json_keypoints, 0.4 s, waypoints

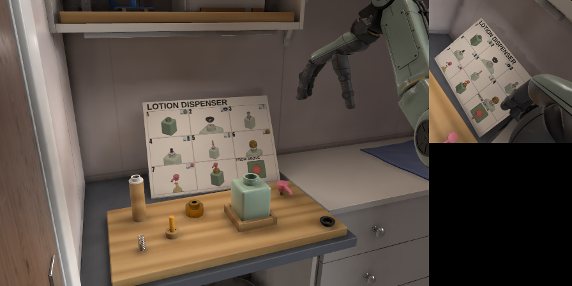R 623 -338 320, 1 0 -100, 100 0 1, 115, tips 19 -13 148, 27 125 149, 5 126 150, -16 126 145. Base. Camera 175 410 497, 72 -61 -34, -65 -76 -1
{"arm": {"points": [622.5, -337.8, 440.4, 555.7, -337.8, 320.0, 690.9, -337.8, 320.9], "thumb": [19.3, -12.8, 147.6], "index": [27.3, 125.1, 149.1], "middle": [5.1, 125.7, 149.9], "ring": [-16.3, 126.1, 145.5]}, "base": [0.0, 0.0, 0.000]}

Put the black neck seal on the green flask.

{"arm": {"points": [630.3, -337.6, 436.3, 562.7, -337.6, 316.4, 697.9, -337.6, 316.3], "thumb": [19.3, -12.7, 147.6]}, "base": [-5.3, 0.0, 0.000]}
